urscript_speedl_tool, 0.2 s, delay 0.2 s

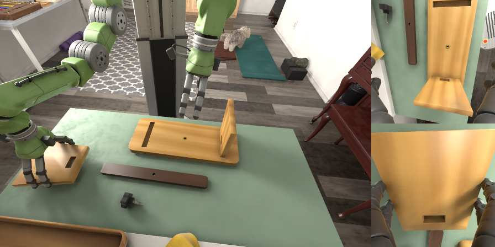R -410 520 284, 0 100 0, 3 0 100, 126, tips 18 -79 143, 18 80 143, -18 76 145, -18 -75 145. L 31 334 398, -14 97 -19, 13 20 97, 126, tips 18 93 134, 18 -93 134, -18 -93 134, -18 93 134. Base. Camera 572, 3 74 67, 100 -4 0

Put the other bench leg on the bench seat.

speedl(in_tool([0.000, 0.000, -0.002, 0.00, 0.00, 0.00]), a=5) # right
rq_move(0) # right
set_thumb([0.000, 0.000, 0.000]) # right
set_index([0.000, 0.000, 0.000]) # right
set_middle([0.000, 0.000, 0.000]) # right
set_ring([0.000, 0.000, 0.000]) # right
speedl(in_tool([0.000, 0.000, 0.000, 0.00, 0.00, 0.00]), a=5) # left
rq_move(0) # left
set_thumb([0.000, 0.000, 0.000]) # left
set_index([0.000, 0.000, 0.000]) # left
set_middle([0.000, 0.000, 0.000]) # left
set_ring([0.000, 0.000, 0.000]) # left
set_base([0.000, 0.000, 0.00])
